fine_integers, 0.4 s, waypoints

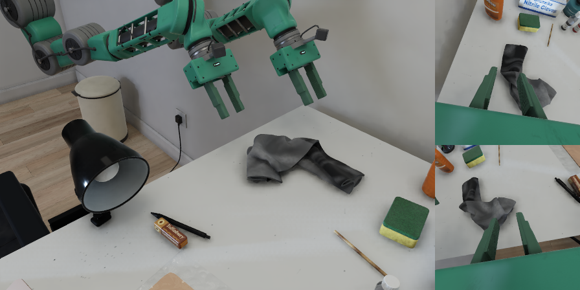R 681 63 877, 66 11 -74, 17 -99 0, 35. L 734 260 882, 66 11 -75, 17 -99 0, 40. Base. Camera 1254 -323 1290, -69 42 -58, 51 86 0
68105,6319,87692,-28668,-2456,-11016,3476,73366,25984,88186,-28695,-2442,-10960,4024,0,0,0

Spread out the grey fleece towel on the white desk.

76473,8054,78480,-29074,1165,-12601,3476,85469,27146,78097,-27562,-5689,-13264,4024,-1,-25,1
